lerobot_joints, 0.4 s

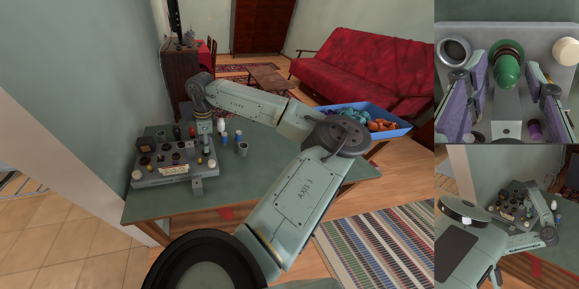R joints 64 104 -80 113 -73 94 -40, 664 -44 97, 0 0 -100, -100 0 0, 41. Torso joints 618. Base. Camera 236 -15 529, 69 -13 -71, -18 -98 0
{"j1.pos": 64.0, "j2.pos": 103.8, "j3.pos": -79.6, "j4.pos": 112.6, "j5.pos": -73.3, "j6.pos": 94.2, "j7.pos": -39.7, "grip.pos": 34, "t1.pos": 618.0, "forward.pos": 0.0, "left.pos": 0.0, "turn_left.pos": 0.0}

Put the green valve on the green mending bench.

{"j1.pos": 64.1, "j2.pos": 103.2, "j3.pos": -80.5, "j4.pos": 113.1, "j5.pos": -74.2, "j6.pos": 93.5, "j7.pos": -39.6, "grip.pos": 34, "t1.pos": 618.0, "forward.pos": -0.2, "left.pos": 0.2, "turn_left.pos": 0.0}
